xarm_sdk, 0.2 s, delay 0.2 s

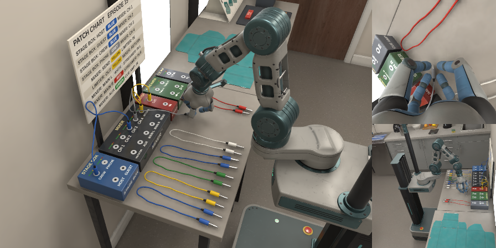R 518 -117 902, 19 -37 -91, 3 93 -37, 25, tips 0 -22 158, 22 0 157, 0 22 157, -22 0 157. Base. Camera 215 845 1758, 24 -69 -68, -94 -35 2
arm.set_servo_cartesian([517.7, -117.3, 902.4, -157.8, 11.0, -177.4])
arm.set_gripper_position(132)
arm.move_thumb(0.0, -22.0, 157.6)
arm.move_index(22.5, 0.0, 157.5)
arm.move_middle(0.0, 21.9, 156.9)
arm.move_ring(-22.1, 0.0, 157.4)
base.move(0.0, 0.0, 0.0)

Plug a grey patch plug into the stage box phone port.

arm.set_servo_cartesian([517.7, -118.7, 901.3, -157.7, 11.0, -177.4])
arm.move_index(22.2, 0.0, 157.7)
arm.move_middle(0.0, 22.0, 156.9)
arm.move_ring(-22.2, 0.0, 157.3)
base.move(0.2, 0.0, 0.0)
